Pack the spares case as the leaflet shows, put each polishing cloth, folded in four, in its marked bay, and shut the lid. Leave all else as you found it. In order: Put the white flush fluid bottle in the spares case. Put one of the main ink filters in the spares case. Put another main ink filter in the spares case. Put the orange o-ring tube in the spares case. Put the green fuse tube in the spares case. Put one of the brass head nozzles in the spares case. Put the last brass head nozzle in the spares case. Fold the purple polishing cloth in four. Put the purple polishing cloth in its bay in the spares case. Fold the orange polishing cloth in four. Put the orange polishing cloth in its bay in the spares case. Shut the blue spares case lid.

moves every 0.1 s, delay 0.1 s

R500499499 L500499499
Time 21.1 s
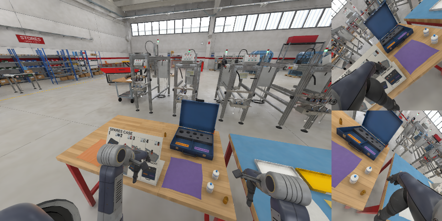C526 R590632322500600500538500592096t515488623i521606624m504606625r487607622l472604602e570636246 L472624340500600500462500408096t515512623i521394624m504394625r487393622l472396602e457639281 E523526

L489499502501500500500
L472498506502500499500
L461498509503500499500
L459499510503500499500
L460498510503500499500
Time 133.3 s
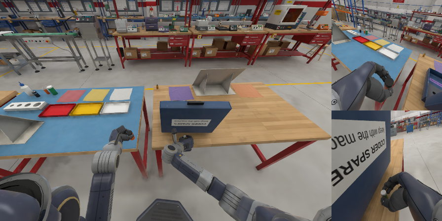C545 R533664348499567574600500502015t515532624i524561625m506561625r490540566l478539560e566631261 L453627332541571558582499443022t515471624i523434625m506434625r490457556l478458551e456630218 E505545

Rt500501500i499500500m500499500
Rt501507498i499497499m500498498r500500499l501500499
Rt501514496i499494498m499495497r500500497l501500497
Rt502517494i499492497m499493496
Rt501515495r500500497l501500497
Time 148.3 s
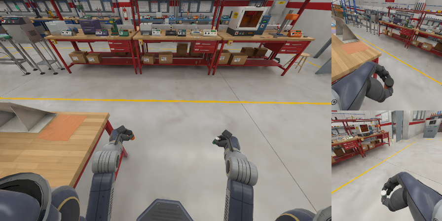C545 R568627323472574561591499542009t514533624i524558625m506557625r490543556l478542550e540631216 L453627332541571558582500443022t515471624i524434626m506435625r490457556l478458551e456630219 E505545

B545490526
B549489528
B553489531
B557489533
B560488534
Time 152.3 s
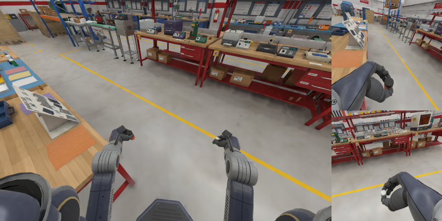C545 R568627323472574561591499542009t515534624i524559625m506557625r490543556l478542550e540631215 L453627332541571558582500443022t515471624i523434625m506435625r490457556l478458551e455630218 E505545

B534492522
B539491525
B544489528
B548488531
B551487534
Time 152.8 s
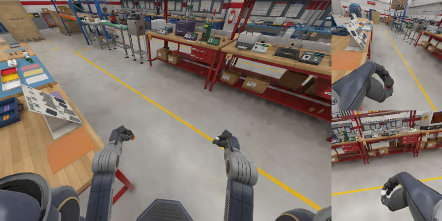C545 R568627323472574561591499542009t515534624i524559625m506557625r490543556l478542550e540631213 L453627332541571558582500443022t515471624i523434625m506435625r490457556l478458551e455630217 E505545

B555487536
B558486538
B561485540
B563485541
B565485542
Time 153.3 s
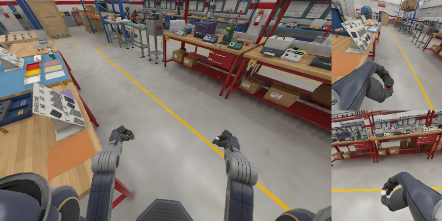C545 R568627323472574561591499542009t515534624i524559625m506557625r490543556l478542550e539631212 L453627332541571558582500443022t515471624i523434625m506435625r490457556l478458551e454630216 E505545

B566485543
B567484544
B567484544
B567484544
B567484544
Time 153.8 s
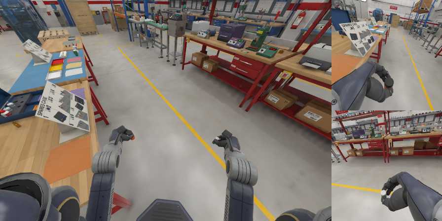C545 R568627323472574561591499542009t515534624i524559625m506557625r490543556l478542550e539631211 L452627332541571558582500443022t515471624i523434625m506435625r490457556l478458551e454630215 E505545

B567484543
B565485542
B563486541
B560486539
Rm501496498 B557486537
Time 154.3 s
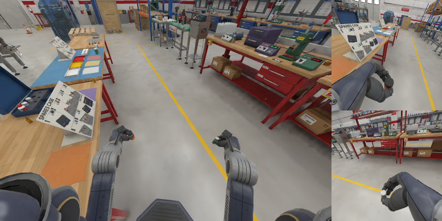C545 R568627323472574561591499542009t515534624i524559625m506557625r490543556l478542550e539631211 L452627332541571558582500443022t515471624i523434625m506435625r490457556l478458551e454630215 E505545

B554487536
B551487534
B547488531
B543489527
B538491524
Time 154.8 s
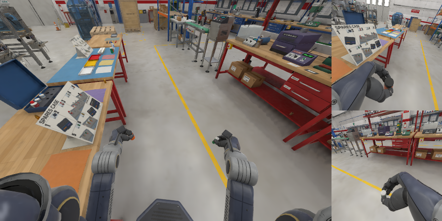C545 R568627323472574561591500542009t515534624i524559625m507557625r490543556l478542550e539631212 L452627332541571558582500443022t515471624i523434625m506435625r490457556l478458551e454630216 E505545

B533492522
B528493519
B523494515
B518495512
B512496508
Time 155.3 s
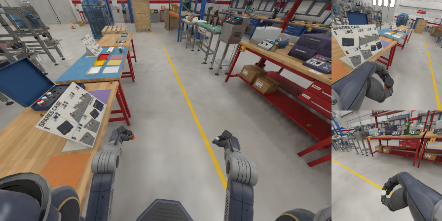C545 R568627322472574561591499542009t515534624i524559625m507557625r490543556l478542550e540631214 L452627331541571558582499443022t515471624i523434625m506435625r490457556l478458551e455630217 E505545

B506498504
B503500501
Rt504515495 B505501501
B511501502
B518501504
